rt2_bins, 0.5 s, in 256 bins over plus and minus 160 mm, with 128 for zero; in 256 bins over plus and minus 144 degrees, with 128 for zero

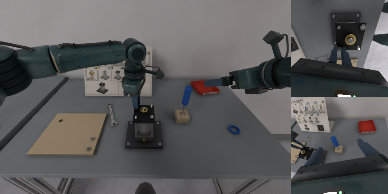R 484 -257 279, 77 28 -57, 34 -94 0, 110. L 499 36 163, 0 0 -100, -97 25 0, 14. Base. Head 0 38. Camera 116 0 495, 79 0 -62, 0 -100 0

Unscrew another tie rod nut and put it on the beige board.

0 128 128 128 128 128 128 0 128 128 128 128 128 122 208 128 128 128 128 128
